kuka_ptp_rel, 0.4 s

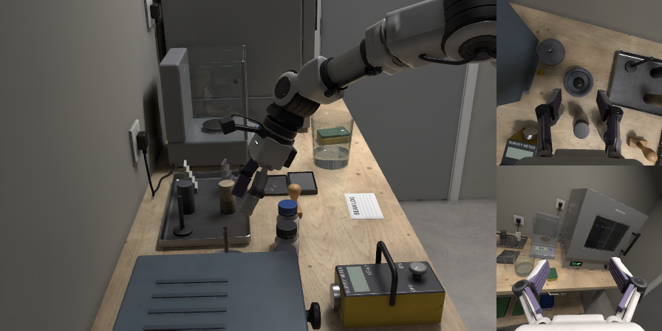R joints 163 22 126 134 -46 -13, 609 -223 1328, 87 48 -7, 48 -81 35, 96. L joints 147 54 86 94 46 75, 552 686 1074, 26 42 -87, 85 -53 0, 60. Torso joints 731. Camera -65 1260 1527, 66 -63 -42, -70 -71 -4

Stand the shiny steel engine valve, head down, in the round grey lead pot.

L: PTP_REL {A1 3.97, A2 0.25, A3 1.89, A4 -0.27, A5 3.22, A6 -0.22}
